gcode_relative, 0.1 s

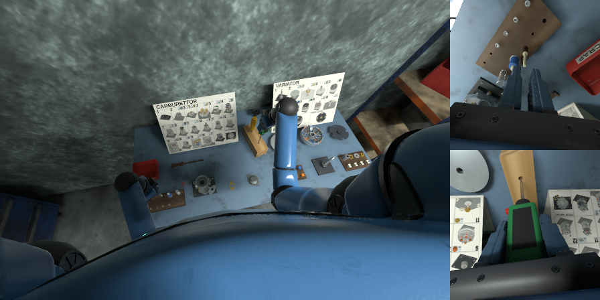R 530 -297 235, 31 7 -95, -21 98 1, 46. L 352 261 119, 7 -12 -99, 86 51 0, 15. Base. Camera 93 -13 930, 45 -9 -89, -20 -98 0

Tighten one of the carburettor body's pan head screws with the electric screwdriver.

T1 G91 G1 X0.0 Y0.0 Z0.0 A0.0 B0.0 C0.0 S32.0
